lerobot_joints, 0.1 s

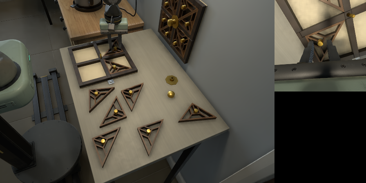R joints -27 34 -24 114 22 37 96, 504 55 862, -1 0 -100, -95 30 0, 30. Torso joints 505. Camera 309 -608 1403, 27 56 -79, 92 -39 4
{"j1.pos": -26.5, "j2.pos": 33.9, "j3.pos": -24.3, "j4.pos": 113.5, "j5.pos": 21.8, "j6.pos": 37.4, "j7.pos": 95.9, "grip.pos": 27, "t1.pos": 505.0}

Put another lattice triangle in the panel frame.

{"j1.pos": -23.8, "j2.pos": 32.7, "j3.pos": -24.5, "j4.pos": 112.0, "j5.pos": 20.1, "j6.pos": 39.8, "j7.pos": 91.7, "grip.pos": 27, "t1.pos": 505.0}
